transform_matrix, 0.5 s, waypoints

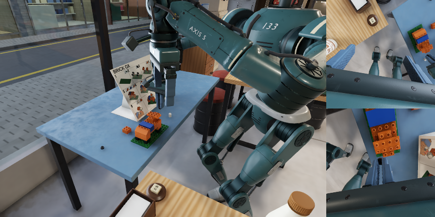R 445 -136 143, -1 0 -100, 70 -72 -1, 8. L 512 169 359, 0 0 -100, 0 -100 0, 110. Base. Camera 634 619 575, -23 -84 -50, -97 26 0
right matrix: 0.715 0.699 -0.008 0.445 0.699 -0.715 0.000 -0.136 -0.005 -0.006 -1.000 0.143; gripper: 0.008
left matrix: 1.000 0.000 0.000 0.512 0.000 -1.000 0.000 0.169 0.000 0.000 -1.000 0.359; gripper: 0.110
base: 0.000 0.000 0.000

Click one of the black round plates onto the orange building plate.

right matrix: 0.715 0.699 -0.003 0.454 0.699 -0.715 0.004 -0.124 0.001 -0.005 -1.000 0.126; gripper: 0.000
